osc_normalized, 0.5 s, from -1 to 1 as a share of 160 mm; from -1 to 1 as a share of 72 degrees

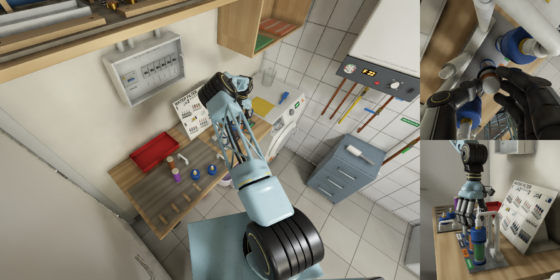R 879 -203 142, -2 -7 -100, -39 -92 8, 34, tips 0 -28 176, 30 19 177, 0 29 179, -30 19 177. Camera 14 189 1045, 61 -12 -78, -19 -98 0

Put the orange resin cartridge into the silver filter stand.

[0.000, 0.000, 0.000, 0.000, 0.000, 0.000, 0.40, 0.000, -0.067, 0.006, 0.000, 0.049, 0.000, 0.000, 0.079, 0.008, 0.000, 0.051, 0.000]
